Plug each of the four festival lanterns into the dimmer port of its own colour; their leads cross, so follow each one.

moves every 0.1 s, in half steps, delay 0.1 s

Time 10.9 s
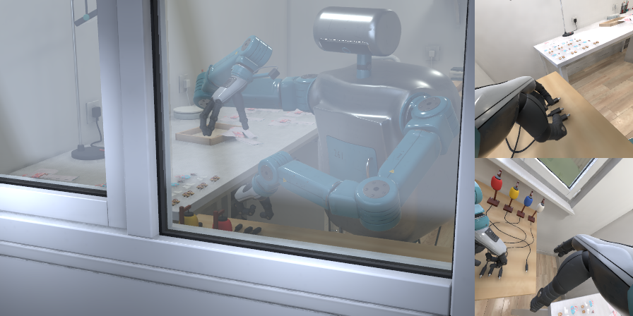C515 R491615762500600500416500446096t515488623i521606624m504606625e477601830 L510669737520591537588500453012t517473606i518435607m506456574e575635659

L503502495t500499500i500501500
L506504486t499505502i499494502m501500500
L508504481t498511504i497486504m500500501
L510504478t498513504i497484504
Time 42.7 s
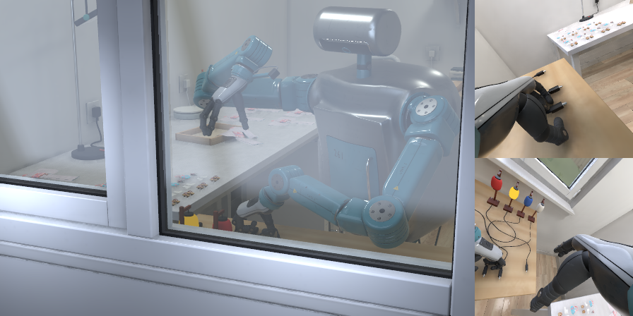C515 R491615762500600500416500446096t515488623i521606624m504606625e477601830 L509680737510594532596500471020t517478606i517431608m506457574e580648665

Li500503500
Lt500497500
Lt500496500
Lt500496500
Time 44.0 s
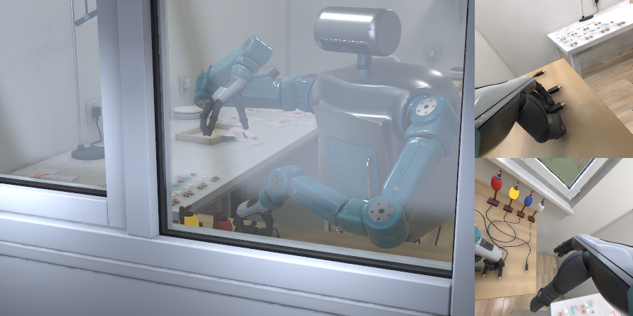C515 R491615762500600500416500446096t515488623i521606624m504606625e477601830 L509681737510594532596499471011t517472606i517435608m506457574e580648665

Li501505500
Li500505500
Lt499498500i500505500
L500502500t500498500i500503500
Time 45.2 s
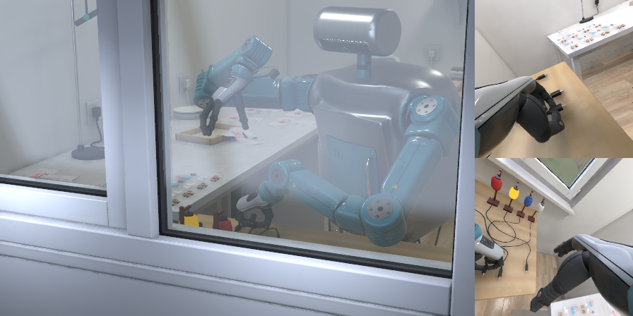C515 R491615762500600500416500446096t515488623i521606624m504606625e477601830 L509676737510594532596500471001t518466606i518443608m507457569e579647665

L500482500
L498484501
hold
hold
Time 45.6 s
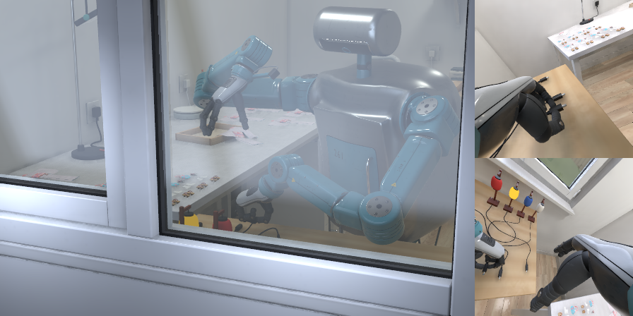C515 R491615762500600500416500446096t515488623i521606624m504606625e477601830 L508673737510594532596500471001t518466606i518443608m507457568e578645664

hold
L503490489495508510500i501503498
L503478476492516519500t500498499m500499499
L505474469488520523500t500497499i501505498
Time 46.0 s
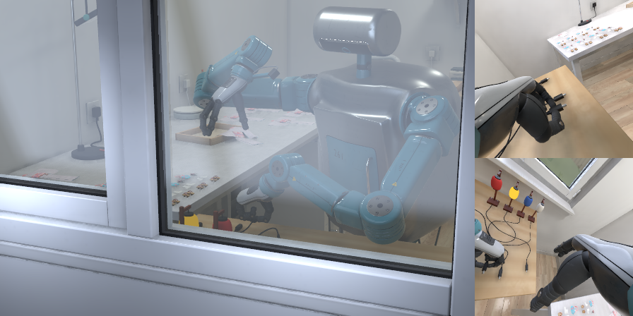C515 R491615762500600500416500446096t515488623i521606624m504606625e477601830 L509672736507595530594503467001t518466606i519443608m507457568e578645664

L505476469488518523500m500499498
L505476471488518523500
L505476471488520523500
L507476470488520523500
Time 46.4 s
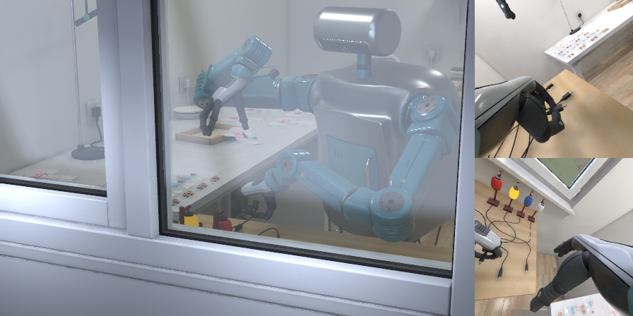C515 R491615762500600500416500446096t515488623i521606624m504606625e477601830 L509666729494597521588515454002t518466606i519444608m507455566e583641658

L507476468488518523500
L507476468488518523500
L505476469488518521500e523472472
L503474470488520521500
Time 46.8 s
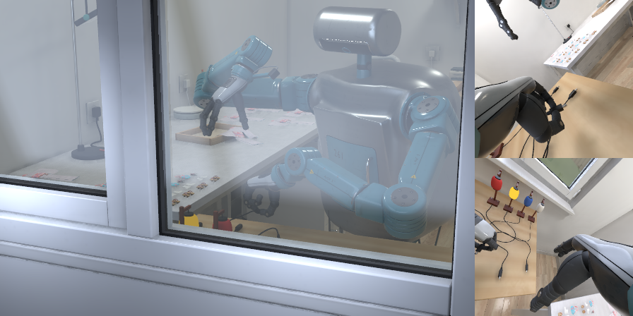C515 R491615762500600500416500446096t515488623i521606624m504606625e477601830 L510661722480597515577524441002t518466606i519444608m507455566e588637652

L503476470488520523500
L507476468488518523500
L507478468488518523500
L507478468488518523500
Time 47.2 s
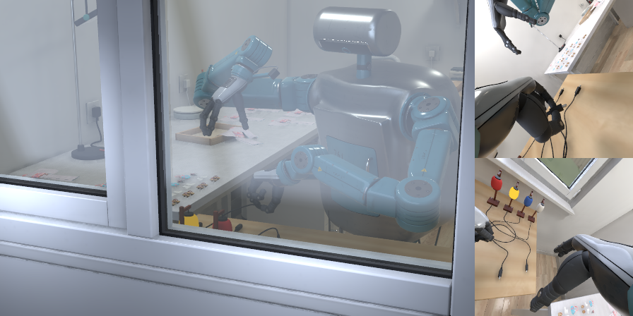C515 R491615762500600500416500446096t515488623i521606624m504606625e477601830 L511656716467594510564530429002t518466606i519444608m507455566e594632647

L507478468488520523500
L507482468488520523500
L506490467486518523500
L510494465486518523500
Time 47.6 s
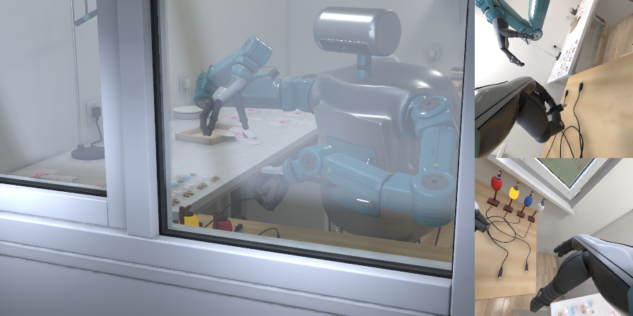C515 R491615762500600500416500446096t515488623i521606624m504606625e477601830 L511652709452588507547533418002t518466606i519444608m507455566e601627643

L512494465488520523500
L512494465488520523500
L511496463488520523500
L511496463486520523500
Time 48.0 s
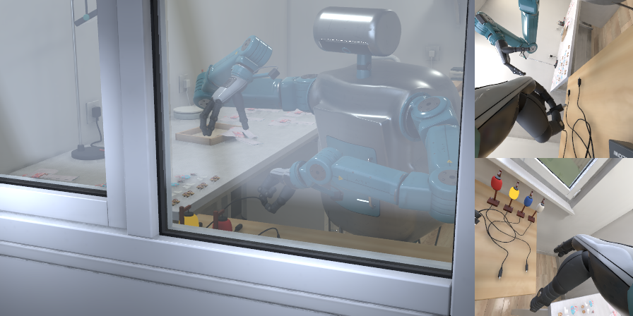C515 R491615762500600500416500446096t515488623i521606624m504606625e477601830 L513650702439579507530531410002t518466606i519444608m507455566e609625641

L509494463486518523500
L510492465486518523500
L510492465488520523500
L509494463488520523500
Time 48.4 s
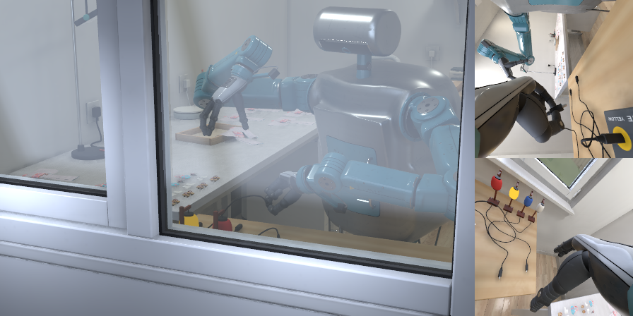C515 R491615762500600500416500446096t515488623i521606624m504606625e477601830 L515648694428569509513526404002t518466606i519444608m507455566e616625640

L510496465486520523500
L509494463486520523500
L508494466488518523500e517502501
L505496477492512515500
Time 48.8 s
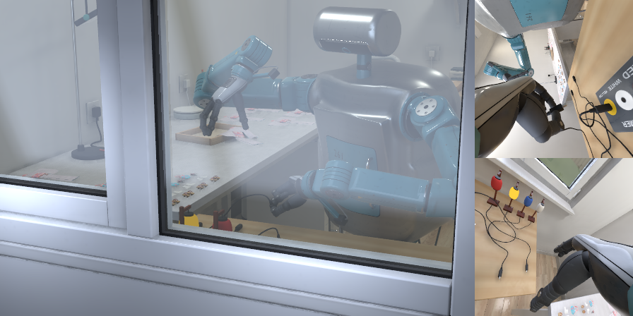C515 R491615762500600500416500446096t515488623i521606624m504606625e477601830 L517646687419557515495518402002t518466606i519444608m507455566e621627641

hold
hold
hold
L513508494496506508500
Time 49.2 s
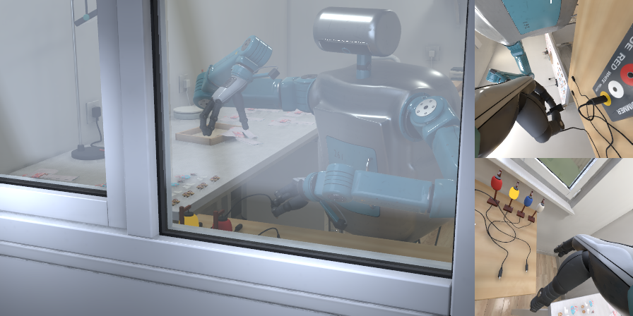C515 R491615762500600500416500446096t515488623i521606624m504606625e477601830 L517646685417554517490516402002t518466606i519444608m507455566e622627641

L527516487491512518500
L532520481490516520500
L532520483490518520500
L532520483490518520500
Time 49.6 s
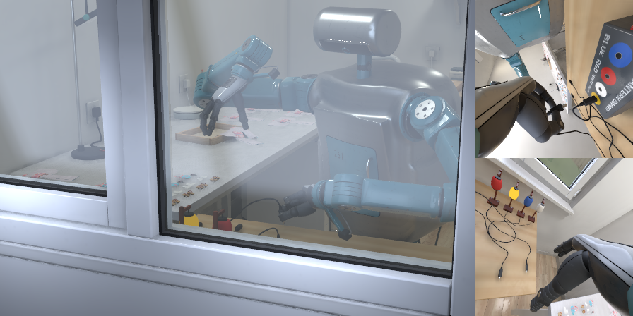C515 R491615762500600500416500446096t515488623i521606624m504606625e477601830 L523649682413545521480508402002t518466606i519444608m507455566e627628642

L531520484490516520500
L518528490494510513500
L507538496
L502542499
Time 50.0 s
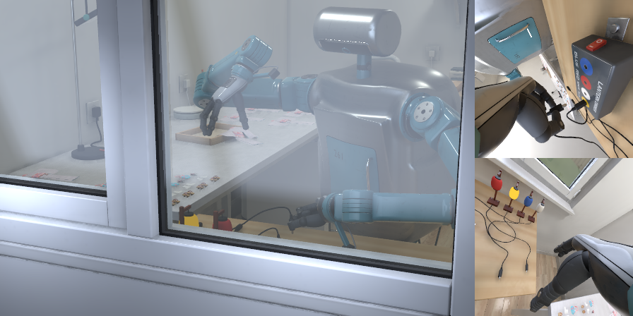C515 R491615762500600500416500446096t515488623i521606624m504606625e477601830 L527654680411537527471500404002t518466606i519444608m507455566e631629644

L502540499
L500526500
L500510500
hold
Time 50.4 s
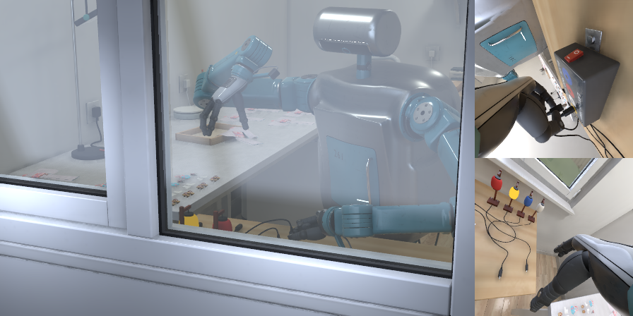C515 R491615762500600500416500446096t515488623i521606624m504606625e477601830 L528660680411537527471500404002t518466606i519444608m507455566e631633645

hold
hold
L502504499503500501500
L502508499505500503500
L501512497507500502500
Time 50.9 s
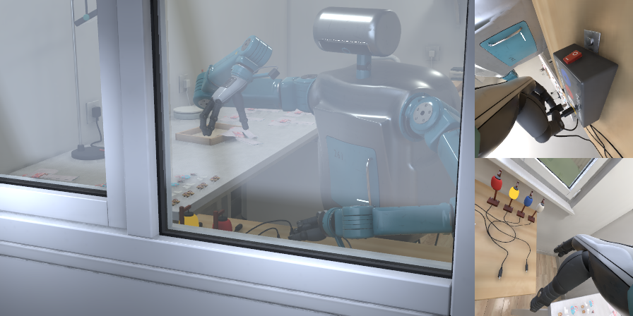C515 R491615762500600500416500446096t515488623i521606624m504606625e477601830 L528661680411536528471501404002t518466606i519444608m507455566e632633645

L501512497509500501500e502520512
hold
L500502500503500501500
hold
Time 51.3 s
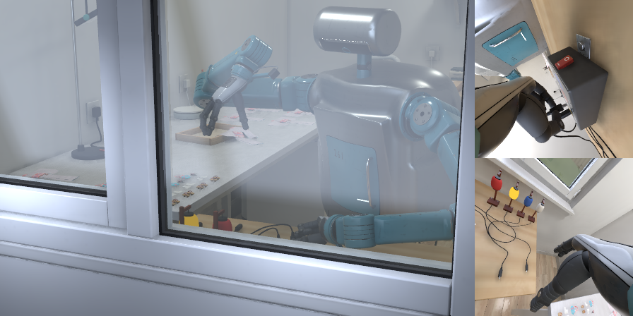C515 R491615762500600500416500446096t515488623i521606624m504606625e477601830 L528663679411534529471505405002t518466606i519444608m507455566e632636647

L500500500
Lt501496498
L500502500
L500504500
L500506500e500512506
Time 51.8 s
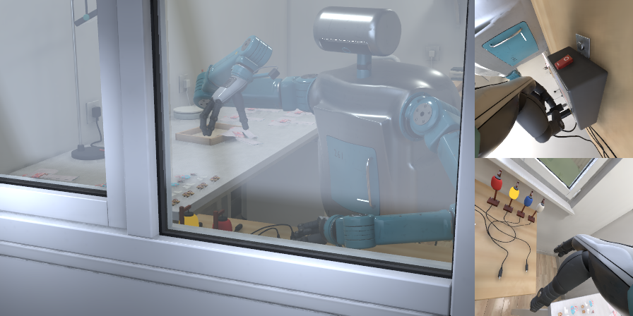C515 R491615762500600500416500446096t515488623i521606624m504606625e477601830 L528663679410533529471505405001t518466606i519444608m507455566e632636647

L500506500
L500506500
hold
Lm500500499e501506504
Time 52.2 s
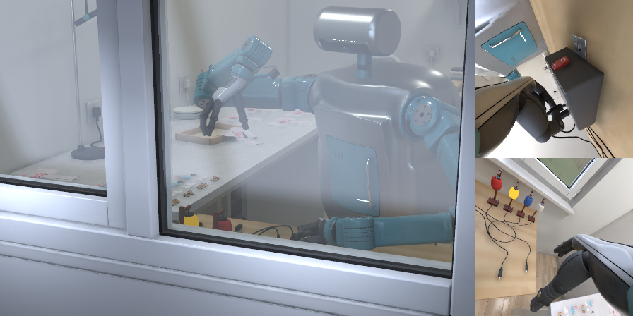C515 R491615762500600500416500446096t515488623i521606624m504606625e477601830 L528664679410533529471505405001t518466606i519444608m507455566e632638648

Lt501495498i501505497
Li501506497m500500498
Lt501493497i501508496
Lt502488494i503512493
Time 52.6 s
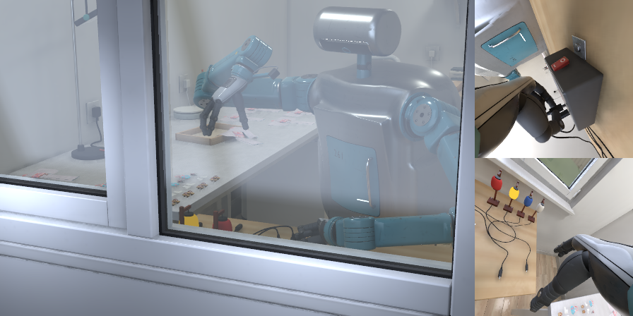C515 R491615762500600500416500446096t515488623i521606624m504606625e477601830 L528664679410534529471505405001t518466606i519444608m507455564e632639648

Lt502484492i503515491
Li503514490
Li503515490
L500504500t502484491
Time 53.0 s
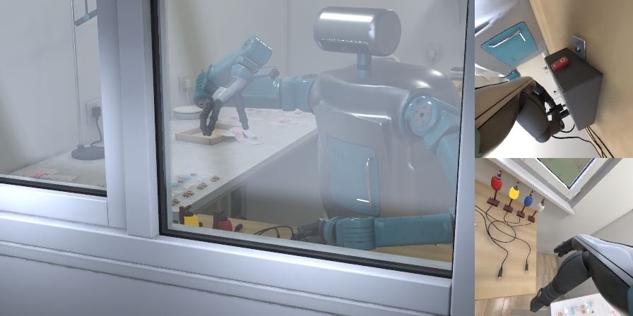C515 R491615762500600500416500446096t515488623i521606624m504606625e477601830 L528664679410534529471505404000t518465606i519444608m507455563e632639648

L502508499i503516489e502512508
L502510499
L502512499e501516510
L500512500
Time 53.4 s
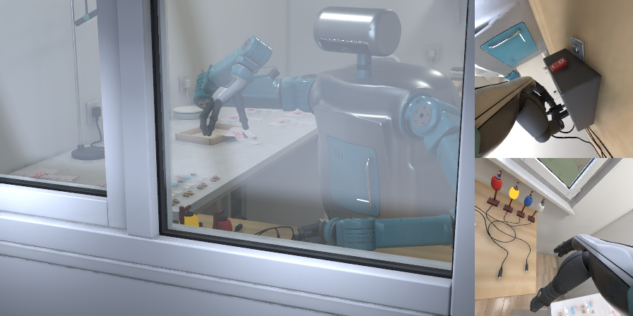C515 R491615762500600500416500446096t515488623i521606624m504606625e477601830 L528664679410533529471505405000t518465606i519444609m507455563e632640649

L500514500
L502514499
L502516499
hold
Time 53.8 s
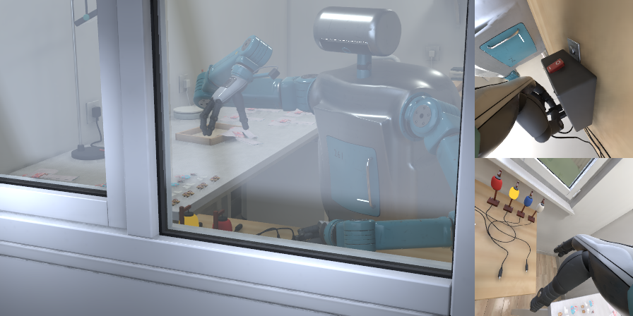C515 R491615762500600500416500446096t515488623i521606624m504606625e477601830 L528666679410533529471505405000t517465606i519444609m507455563e632642650

hold
hold
L502510499
L502512499
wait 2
L502508499t504488494i503513491m500499499
L502506499t503490496i502511493
L502502499t503492497i502509494
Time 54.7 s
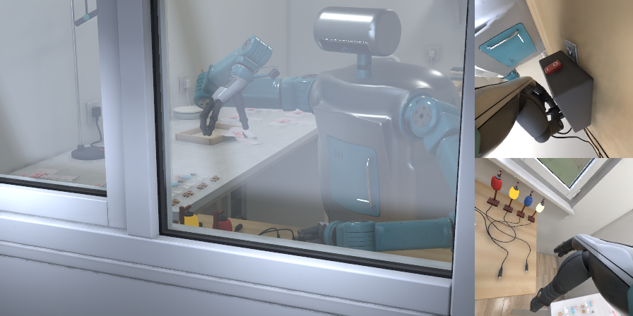C515 R491615763500600500416500446096t515488623i521606624m504606625e477601830 L528666679410533529471505405000t517465606i518444609m507455563e632642650

L502498499t503493498i502508495
L500496500t502494497i501507495
L500494500t502495498i501507496
L500494500t501496498i500505496
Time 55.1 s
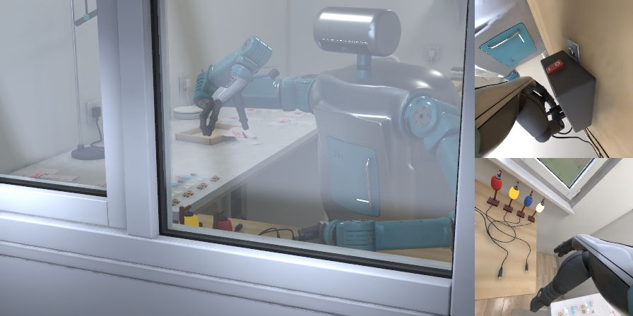C515 R491615762500600500416500446096t515488623i521606624m504606625e477601830 L528666679411534529471505405001t518466607i519444609m507454563e632642650

Li501504497m500501501
Li501505497
hold
hold
Lt500498499i501503499
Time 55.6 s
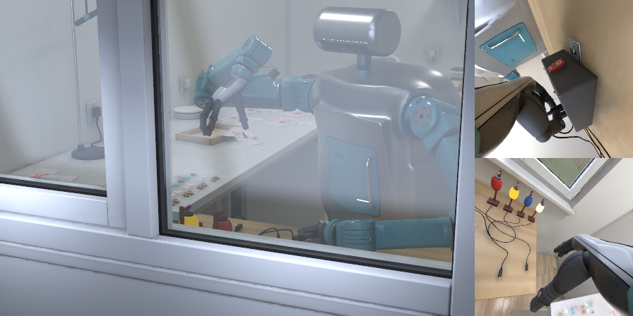C515 R491615762500600500416500446096t515488623i521606624m504606625e477601830 L528665679410533529471505405001t520466607i519444608m507455563e632642650

L500500500t499500500i500501500
Lt500501500i500499500
Lt500502500i500498500
Lt500502499i500497499
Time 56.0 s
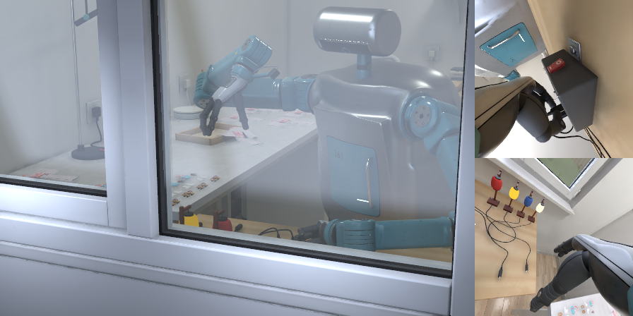C515 R491615762500600500416500446096t515488623i521606624m504606625e477601830 L528665679410533529471505405003t520467607i519443609m507455563e632642650

Lt500503499i500497499
Lt499507500i499491499m500501504
Lt498504500m500501507
Lt498502500i499495500m500501507
